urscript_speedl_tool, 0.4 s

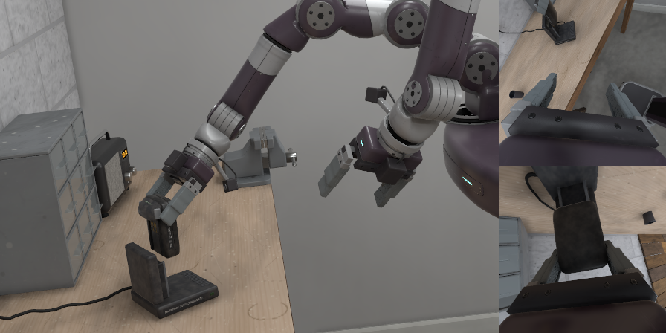R -235 512 1485, -66 61 -44, 55 -2 -84, 78. L 117 434 1254, -50 73 47, 87 38 32, 94. Camera 699, -3 29 96, 99 11 0

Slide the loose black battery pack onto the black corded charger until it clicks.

speedl(in_tool([0.015, 0.000, 0.024, -0.01, -0.01, -0.02]), a=5) # right
rq_move(70) # right
speedl(in_tool([0.000, 0.000, 0.000, 0.00, 0.00, 0.00]), a=5) # left
rq_move(0) # left
